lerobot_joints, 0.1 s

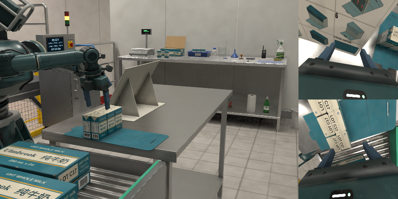R joints 98 42 -92 77 -81 86 -31, 562 -231 154, 7 14 -99, 92 -39 1, 87. L joints 60 48 -53 127 48 -91 -126, 488 169 158, 63 -11 -77, -17 -99 0, 78. Torso joints 428. Base. Camera 945 -1456 471, -13 96 -23, 99 14 0
{"right_j1.pos": 97.5, "right_j2.pos": 41.7, "right_j3.pos": -91.7, "right_j4.pos": 77.5, "right_j5.pos": -81.0, "right_j6.pos": 86.1, "right_j7.pos": -31.4, "right_grip.pos": 79, "left_j1.pos": 60.4, "left_j2.pos": 47.7, "left_j3.pos": -52.9, "left_j4.pos": 126.8, "left_j5.pos": 47.9, "left_j6.pos": -90.9, "left_j7.pos": -126.1, "left_grip.pos": 71, "t1.pos": 427.8, "forward.pos": 0.0, "left.pos": 0.0, "turn_left.pos": 0.0}

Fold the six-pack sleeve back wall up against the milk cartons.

{"right_j1.pos": 95.7, "right_j2.pos": 44.5, "right_j3.pos": -89.4, "right_j4.pos": 74.2, "right_j5.pos": -79.2, "right_j6.pos": 82.3, "right_j7.pos": -34.6, "right_grip.pos": 76, "left_j1.pos": 60.4, "left_j2.pos": 47.7, "left_j3.pos": -52.9, "left_j4.pos": 126.8, "left_j5.pos": 47.9, "left_j6.pos": -90.8, "left_j7.pos": -126.1, "left_grip.pos": 71, "t1.pos": 427.8, "forward.pos": 0.0, "left.pos": 0.0, "turn_left.pos": 0.0}
